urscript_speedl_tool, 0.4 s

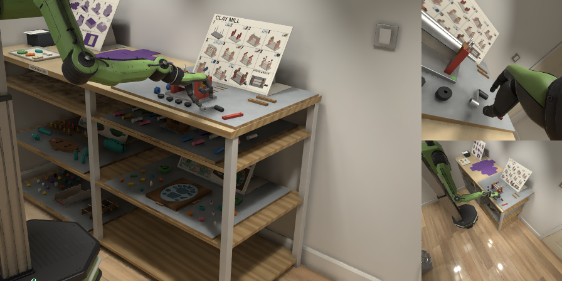R 0 586 1821, 47 88 9, 75 -45 48, 25, tips 14 17 125, 15 70 125, 6 43 74, -10 41 66. Base. Camera 652, 1 38 92, 100 -3 0

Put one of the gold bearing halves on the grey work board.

speedl(in_tool([-0.086, 0.020, -0.064, 0.48, -0.17, 0.90]), a=5)
rq_move(203)
set_thumb([0.001, 0.005, -0.001])
set_index([0.000, 0.000, 0.000])
set_middle([0.000, 0.000, 0.000])
set_ring([0.000, 0.000, 0.000])
set_base([0.000, 0.000, 0.000])
